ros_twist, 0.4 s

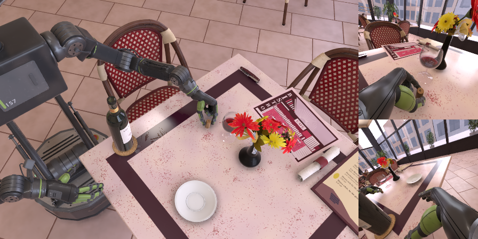R 411 19 102, -20 82 -54, 97 23 -1, 96, tips 15 -12 123, 21 105 125, 4 107 125, -13 107 122, -28 104 102. L 482 521 35, 58 -37 -72, -54 -84 -1, 9, tips 15 -29 125, 15 -62 126, 6 -43 75, -10 -40 66, -22 -39 60. Camera 882 4 1050, -40 36 -84, 64 77 2

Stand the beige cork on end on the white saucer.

right_twist: {linear: {x: 0.000, y: 0.000, z: 0.000}, angular: {x: 0.00, y: 0.00, z: 0.00}}
right_gripper: {position: 0.096}
right_thumb: {thumb_x: 0.000, thumb_y: 0.000, thumb_z: 0.000}
right_index: {index_x: 0.000, index_y: 0.000, index_z: 0.000}
right_middle: {middle_x: 0.000, middle_y: 0.000, middle_z: 0.000}
right_ring: {ring_x: 0.000, ring_y: 0.000, ring_z: 0.000}
right_little: {little_x: 0.000, little_y: 0.000, little_z: 0.000}
left_twist: {linear: {x: 0.000, y: 0.000, z: 0.000}, angular: {x: 0.00, y: 0.00, z: 0.00}}
left_gripper: {position: 0.000}
left_thumb: {thumb_x: 0.003, thumb_y: -0.017, thumb_z: -0.006}
left_index: {index_x: 0.003, index_y: 0.018, index_z: -0.006}
left_middle: {middle_x: 0.001, middle_y: 0.000, middle_z: -0.006}
left_ring: {ring_x: 0.000, ring_y: 0.001, ring_z: -0.006}
left_little: {little_x: 0.002, little_y: 0.000, little_z: -0.005}
